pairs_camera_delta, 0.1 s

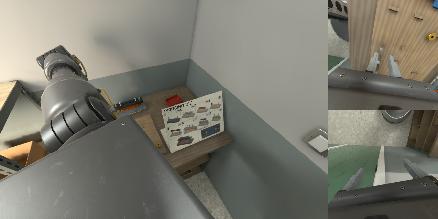R 574 289 229, 0 67 74, -62 -58 53, 110. L -230 234 712, 0 67 74, -40 -68 62, 28. Base. Head 52 48. Camera 803, 0 -67 -74

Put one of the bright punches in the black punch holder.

R: position x=+0 y=+0 z=+0 | L: position x=+1 y=+13 z=-1 rotation rx=-0.1 ry=+0.1 rz=+0.0 | base forward=+0 left=+0 turn_left=+0.0
